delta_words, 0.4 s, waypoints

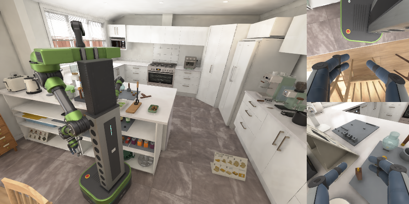R -554 607 1725, -40 57 71, 87 0 49, 50, tips 0 -34 145, 12 33 146, -12 33 146. L -630 913 800, 0 100 0, 86 0 -51, 40, tips 0 29 145, 12 -28 146, -12 -28 146. Base. Camera 1675, 2 44 90, 100 -4 0

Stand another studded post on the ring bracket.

R left 2 down 67 cw 1t500500500i500500500m500500500 L right 0 tipaway 0 open 1t500500500i500501500m500501500 B500500500
